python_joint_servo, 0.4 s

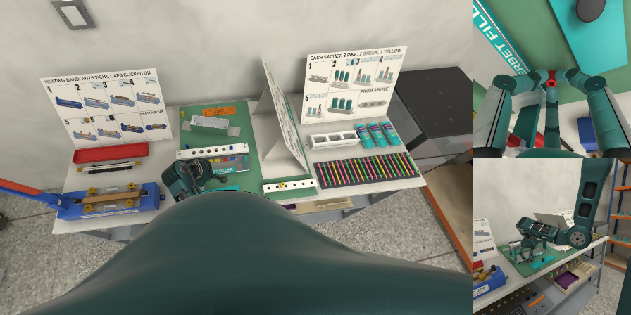R joints -26 1 102 -38 -87 -100, 424 95 36, 12 9 -99, -59 81 0, 14, tips 0 -15 152, 12 7 153, -14 8 152. Torso joints 747. Base. Head -7 62. Camera 94 -8 823, 47 -6 -88, -12 -99 0
arm.servo_j([-0.447, 0.016, 1.776, -0.659, -1.512, -1.751])
arm.gripper.move(0.014)
arm.move_thumb(0.000, -0.015, 0.152)
arm.move_index(0.012, 0.007, 0.153)
arm.move_middle(-0.014, 0.008, 0.152)
torso.move(0.747)
base.move(0.000, 0.000, 0.000)
head.move(-0.121, 1.082)

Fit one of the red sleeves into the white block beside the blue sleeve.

arm.gripper.move(0.022)
arm.move_thumb(0.000, -0.019, 0.152)
arm.move_index(0.017, 0.010, 0.153)
arm.move_middle(-0.017, 0.009, 0.152)
